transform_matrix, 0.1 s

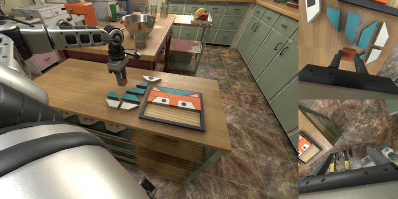R 479 -237 314, 0 0 -100, 0 -100 0, 110. L 392 457 74, 0 0 -100, -92 -40 0, 38. Base. Head 39 46. Camera 103 51 433, 54 44 -72, 63 -78 0
right matrix: 1.000 0.000 0.000 0.479 0.000 -1.000 0.000 -0.237 0.000 0.000 -1.000 0.314; gripper: 0.110
left matrix: 0.399 -0.917 -0.002 0.392 -0.917 -0.399 0.003 0.457 -0.004 0.000 -1.000 0.074; gripper: 0.038
base: 0.000 0.000 0.000
head: 0.679 0.801

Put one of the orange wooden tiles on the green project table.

left matrix: 0.418 -0.908 -0.001 0.390 -0.908 -0.418 0.004 0.474 -0.004 0.000 -1.000 0.050; gripper: 0.027
head: 0.676 0.800
